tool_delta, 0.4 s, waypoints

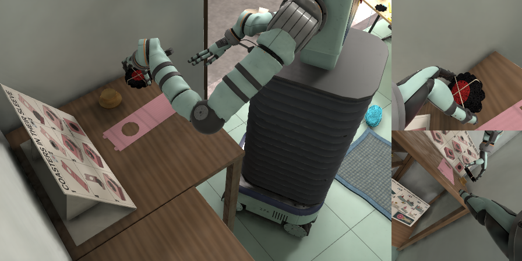R 36 1105 1119, -26 96 -3, -90 -26 -34, 25, tips 47 87 63, 22 120 81, 3 129 85. L -213 1014 979, 0 100 0, 73 0 -68, 81, tips 14 12 102, 18 -92 103, 3 -89 105. Base. Camera 1906, -2 80 59, 100 2 0

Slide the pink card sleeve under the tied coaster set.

R499499500500500500501t500500500i500501500m500500500 L501499499500500500494t499493501i499510503m500502500 B456522519
